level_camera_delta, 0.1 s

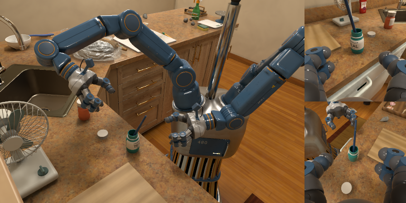R -140 422 586, 81 53 -26, -31 0 -95, 69, tips 0 -47 115, 15 45 117, -15 45 117. L 106 540 568, -97 21 -13, -13 0 99, 74, tips 0 49 116, 15 -47 118, -15 -47 117. Camera 641, 4 60 80, 100 -6 0

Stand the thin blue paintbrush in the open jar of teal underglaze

R491489503503500507501t500500500i500500500m500500500 L500500500500500500501t500501500i500500500m500499500
